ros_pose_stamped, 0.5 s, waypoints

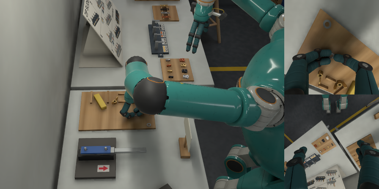R 368 -53 241, 0 0 -100, 0 100 0, 126, tips 0 -75 146, 12 74 147, -12 74 147. L 488 209 8, 0 0 -100, 44 90 0, 4, tips 0 13 130, 12 -8 130, -12 -9 131. Camera 79 996 971, 32 -65 -69, -88 -47 3
right_pose: {position: {x: 0.3683, y: -0.0534, z: 0.2415}, orientation: {x: 0.001, y: 1.000, z: 0.000, w: 0.000}}
right_gripper: {position: 0.1261}
right_thumb: {thumb_x: 0.0000, thumb_y: -0.0749, thumb_z: 0.1456}
right_index: {index_x: 0.0115, index_y: 0.0736, index_z: 0.1467}
right_middle: {middle_x: -0.0115, middle_y: 0.0736, middle_z: 0.1467}
left_pose: {position: {x: 0.4879, y: 0.2089, z: 0.0084}, orientation: {x: -0.227, y: -0.974, z: 0.000, w: 0.002}}
left_gripper: {position: 0.0045}
left_thumb: {thumb_x: 0.0000, thumb_y: 0.0130, thumb_z: 0.1301}
left_index: {index_x: 0.0115, index_y: -0.0082, index_z: 0.1304}
left_middle: {middle_x: -0.0115, middle_y: -0.0090, middle_z: 0.1306}

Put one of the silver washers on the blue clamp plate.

right_pose: {position: {x: 0.3681, y: -0.0533, z: 0.2416}, orientation: {x: 0.001, y: 1.000, z: 0.000, w: 0.000}}
left_pose: {position: {x: 0.4907, y: 0.2265, z: 0.0516}, orientation: {x: -0.227, y: -0.974, z: 0.001, w: 0.001}}
left_gripper: {position: 0.0000}
left_thumb: {thumb_x: 0.0000, thumb_y: 0.0084, thumb_z: 0.1277}
left_index: {index_x: 0.0115, index_y: -0.0049, index_z: 0.1288}
left_middle: {middle_x: -0.0115, middle_y: -0.0056, middle_z: 0.1288}
